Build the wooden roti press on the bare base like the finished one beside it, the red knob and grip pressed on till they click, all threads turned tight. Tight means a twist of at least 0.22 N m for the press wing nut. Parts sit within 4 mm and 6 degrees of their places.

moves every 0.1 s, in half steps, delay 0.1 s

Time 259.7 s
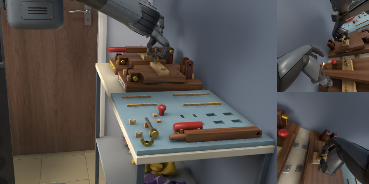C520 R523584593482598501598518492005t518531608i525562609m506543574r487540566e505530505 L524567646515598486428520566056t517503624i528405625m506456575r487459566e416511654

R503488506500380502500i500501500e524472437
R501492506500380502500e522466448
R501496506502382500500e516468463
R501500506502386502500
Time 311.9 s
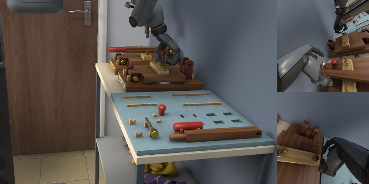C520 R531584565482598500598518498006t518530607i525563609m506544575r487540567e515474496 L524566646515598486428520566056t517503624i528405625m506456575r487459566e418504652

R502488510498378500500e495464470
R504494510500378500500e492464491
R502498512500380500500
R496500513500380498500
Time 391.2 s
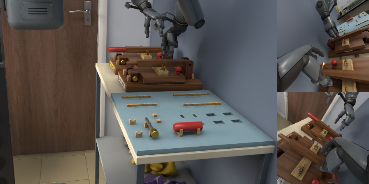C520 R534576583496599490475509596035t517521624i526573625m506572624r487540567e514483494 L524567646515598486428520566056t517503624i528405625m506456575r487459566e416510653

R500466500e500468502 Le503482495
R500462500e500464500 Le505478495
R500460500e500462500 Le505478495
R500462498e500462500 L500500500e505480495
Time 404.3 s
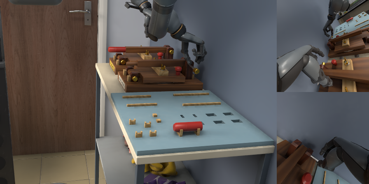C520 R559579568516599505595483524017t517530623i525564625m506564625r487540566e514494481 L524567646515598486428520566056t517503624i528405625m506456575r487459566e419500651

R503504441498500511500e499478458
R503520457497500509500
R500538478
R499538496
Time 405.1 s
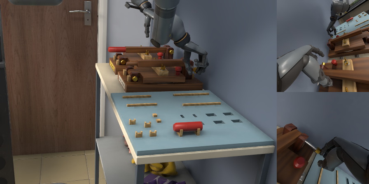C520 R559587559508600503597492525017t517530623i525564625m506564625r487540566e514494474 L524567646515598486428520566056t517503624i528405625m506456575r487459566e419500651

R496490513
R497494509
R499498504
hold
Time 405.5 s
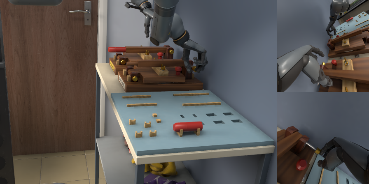C520 R558585561508600503597492525017t517530623i525564625m506564625r487540566e514494476 L524567646515598486428520566056t517503624i528405625m506456575r487459566e419500651

hold
Ri500499500
R499498504
R497498509
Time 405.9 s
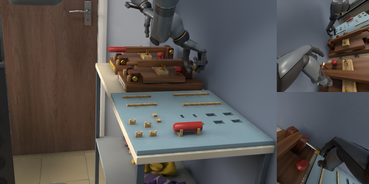C520 R558585561508600503597491525017t517530623i525563625m506564625r487540566e514494476 L524566646515598486428520566056t517503624i528405625m506456575r487459566e419500651

R498498511
R498498511
R498498511e502496512
R498500511i500501500
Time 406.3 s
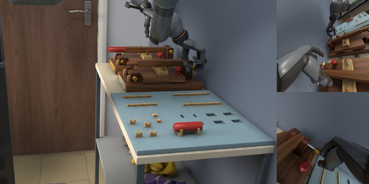C520 R558585563508600503597491525017t517530623i525563625m506564625r487540566e514495477 L524567646515598486428520566056t517503624i528405625m506456575r487459566e419500651

R498500511
R496500511
R496500511
R498500511
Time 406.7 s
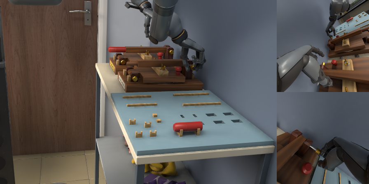C520 R557585566508600503597492525017t517530623i525564624m506564625r487540566e514494479 L524567646515598486428520566056t517503624i528405625m506456575r487459566e419500651

R497500509
R498500511
R498500511i500500501
R498500511
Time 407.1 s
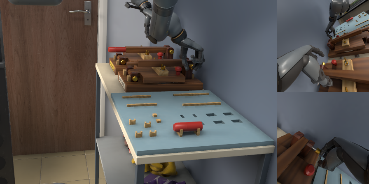C520 R557585568508600503597491525017t517530623i525564625m506564625r487540566e514495481 L524567646515598486428520566056t517503624i528405625m506456575r487459566e419500651

R497500509
R495500509
R496500511i500500499
R498500511
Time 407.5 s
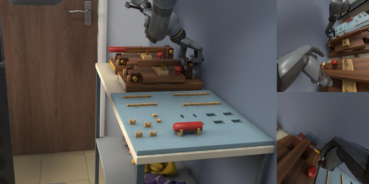C520 R556585570508600503597491525017t517530623i525564625m506564625r487540566e514496483 L524567646515598486428520566056t517503624i528405625m506456575r487459566e419500651

hold
hold
R500498500
hold
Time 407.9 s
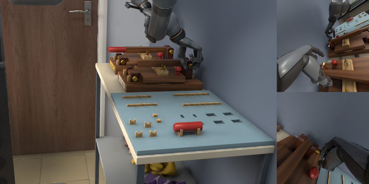C520 R556585571508600503597491525017t517530623i525564624m506564625r487540566e514496484 L524567646515598486428520566056t517503624i528405625m506456575r487459566e419500651

R499500496500498500500
R499500480500494500500
R499498458498490500500t500497500i500503500m500503500e502482459
R495500432498478500500t500491500i501509500m500509500e499472433
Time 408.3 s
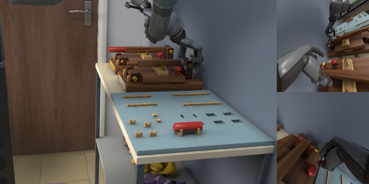C520 R556585568508600503596492528017t517530623i525564624m506564625r487540566e514495482 L524567646515598486428520566056t517503624i528405625m506456575r487459566e419500651

R490504412498464502500t500488500i501512500m500512500e491470406
R484510391498456502500e480470392
R483510381498450502500
R482510377496448503500
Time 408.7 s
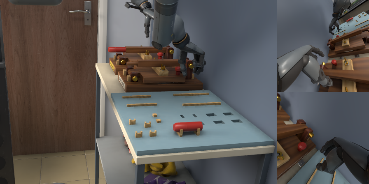C520 R553586548507600504585492552040t517519623i526575624m506575625r487540566e512489464 L524567646515598486428520566056t517503624i528405625m506456575r487459566e419500651

R482510377496448503500
R480510378497448505500
R480510376497448505500
R482508377496450503500
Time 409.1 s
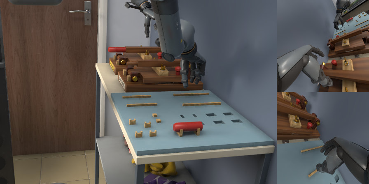C520 R549588522503600504559495581042t517518623i526576624m506576625r487540566e503484443 L524567646515598486428520566056t517503624i528405625m506456575r487459566e419500651

R482510375496450503500
R484510377498448502500
R484508377498448502500
R484508379496448503500
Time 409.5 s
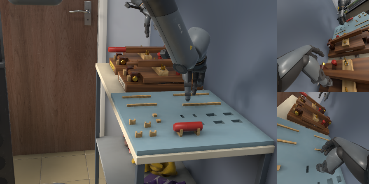C520 R545589496501600503524497597042t517518623i526576624m506576625r487540566e492483430 L524566646515598486428520566056t517503624i528405625m506456575r487459566e419500651

R483508381496450503500
R484508389496454503500
R486506401496458503500
R490504425496466503500
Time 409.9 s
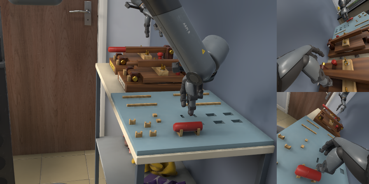C520 R541591471499600501489499599042t517518623i526576624m506576625r487540566e489483427 L524566646515598486428520566056t517503624i528405625m506456575r487459566e419500651

R494504448498478502500
R498504474498488502500
hold
R500500500
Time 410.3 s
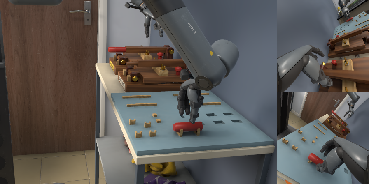C520 R539592461498600500474499597042t517518623i526576624m506576625r487540566e489484428 L524566646515598486428520566056t517503624i528405625m506456575r487459566e419500651

hold
hold
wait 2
R500514502
R500528502500502498500
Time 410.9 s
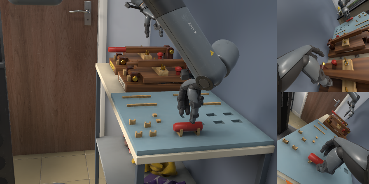C520 R540592461498600500475500597042t517518623i526576624m506576625r487540566e489484428 L524566646515598486428520566056t517503624i528405625m506456575r487459566e419500651

R500536502
R500534500t500503500i500498500m500497500
R500526500t500505500i500496500m500494500
R500516500t500505500i500496500
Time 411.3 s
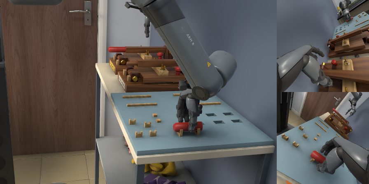C520 R539599462498600500475500597039t517519623i526575624m506575625r487540566e490489429 L524567646515598486428520566056t517503624i528405625m506456575r487459566e419500651

Rt500504500i500496500m500494500
R500502500t500504500i500496500m500494500
Ri500496500m500494500
Rt500504500i500496500m500494499
